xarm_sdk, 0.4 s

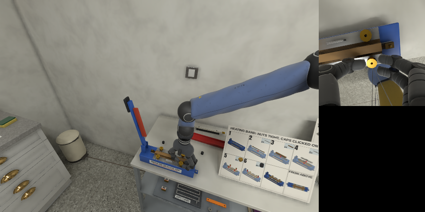R 626 -34 84, 0 0 -100, -43 -90 0, 25, tips 0 -25 159, 15 23 160, -15 23 160. Camera 146 10 767, 83 14 -54, 16 -99 0
arm.set_servo_cartesian([626.1, -34.3, 83.9, -180.0, -0.1, -25.4])
arm.set_gripper_position(139)
arm.move_thumb(0.0, -24.6, 158.6)
arm.move_index(15.2, 22.9, 159.8)
arm.move_middle(-15.2, 22.9, 160.4)

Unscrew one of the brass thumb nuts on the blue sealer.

arm.set_servo_cartesian([625.3, -34.0, 83.4, -180.2, -0.3, -70.0])
arm.set_gripper_position(140)
arm.move_thumb(0.0, -25.3, 158.7)
arm.move_index(15.2, 22.4, 159.7)
arm.move_middle(-15.2, 23.0, 160.3)
